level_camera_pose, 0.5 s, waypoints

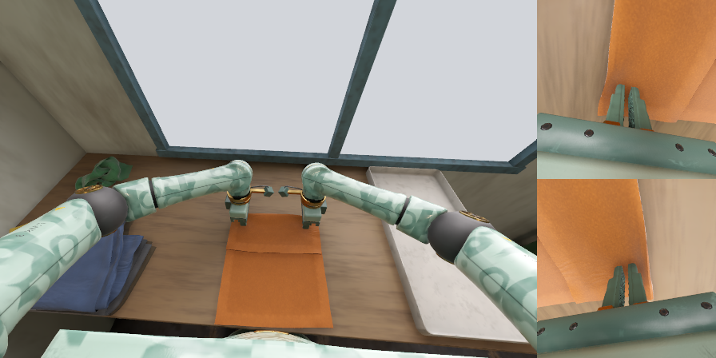R 125 603 314, -1 100 -9, 6 9 99, 7. L -84 603 326, -1 100 -9, -6 -9 -99, 8. Base. Head 3 50. Camera 1402, 0 76 64, 100 0 0
R531651328499600491506509599007 L479651331499600491494491401008 B500500500 E500500

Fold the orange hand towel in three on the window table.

R531651334499600491506509599009 L479651336499600491494491401009
